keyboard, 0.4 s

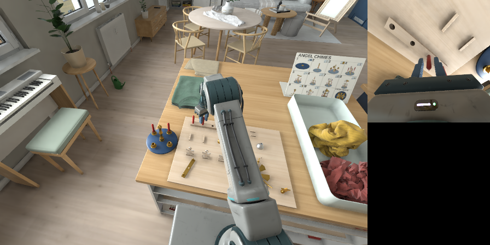R 117 719 665, 0 100 0, -82 0 -57, 27. Base. Head 10 48. Camera 782, 0 74 67, 100 0 0

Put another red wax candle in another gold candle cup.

> x27
